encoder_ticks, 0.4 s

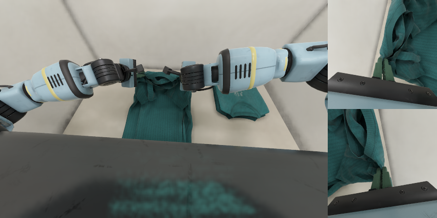R joints 116 23 -111 109 -142 74 13, 570 -65 1005, 77 1 -64, 64 0 77, 3. L joints 86 49 -77 116 36 -55 -22, 571 144 1007, 73 -34 -60, -64 0 -77, 4. Torso joints 469. Base. Camera 141 5 1373, 53 4 -85, 7 -100 0
3367,2305,785,3293,431,2889,2190,3,3025,2601,1177,3373,2452,1424,1803,4,469,0,0,2048

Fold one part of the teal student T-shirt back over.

3323,2272,777,3142,505,2790,2102,0,3027,2543,1153,3218,2562,1480,1713,0,469,0,0,2048
